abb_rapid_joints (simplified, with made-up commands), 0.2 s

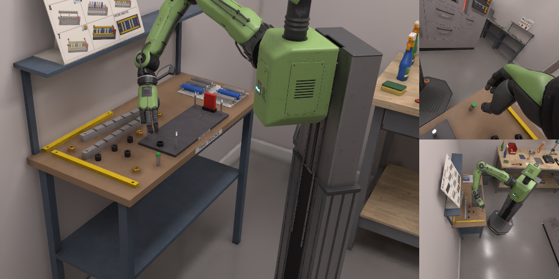R joints -48 124 110 33 68, 383 -273 140, -10 10 -99, 28 96 7, 32, tips 15 23 124, 24 70 125, 6 70 125, -10 41 66. Torso joints 770. Base. Camera 641 1253 964, -25 -84 -49, -97 26 5
MoveAbsJ [-47.7,123.7,109.5,32.9,68.2], v10, fine, tool0;
g_MoveTo 31.8;
Set_thumb [14.9,23.5,124.3];
Set_index [23.5,70.2,125.2];
Set_middle [5.9,70.4,124.7];
Set_ring [-10.1,40.6,66.0];
Set_torso [769.9];
Set_base [0.0,0.0,0.0];

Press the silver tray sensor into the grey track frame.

MoveAbsJ [-47.9,123.5,109.5,32.8,68.0], v60, fine, tool0;
Set_thumb [15.1,23.4,124.3];
Set_middle [5.9,70.5,124.7];
Set_ring [-10.1,40.6,66.1];
Set_torso [760.4];
Set_base [0.1,0.0,0.0];
